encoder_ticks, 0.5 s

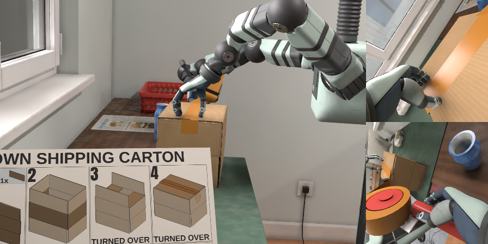R joints 96 39 41 44 -4 -106 15, 486 -267 938, -77 63 6, 32 48 -82, 15, tips 12 23 104, 17 52 105, 4 51 104, -10 49 101. L joints 136 41 55 123 59 9 -17, 489 177 966, 0 0 -100, -100 9 0, 48, tips 13 -10 105, 18 -70 105, 3 -69 105, -10 -71 102. Torso joints 670. Base. Camera 313 1687 1274, 13 -97 -22, -99 -14 4
3140,2497,2516,2549,1998,845,2216,15,12,23,104,17,52,105,4,51,104,-10,49,101,3593,2511,2674,3445,2715,2151,1857,48,13,-10,105,18,-70,105,3,-69,105,-10,-71,102,670,0,0,2048

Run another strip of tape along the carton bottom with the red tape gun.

3173,2505,2484,2590,2014,877,2248,0,9,64,81,16,27,92,4,41,100,-10,41,98,3589,2513,2671,3448,2713,2156,1856,48,13,-9,105,18,-70,105,3,-70,105,-10,-71,102,670,0,0,2048
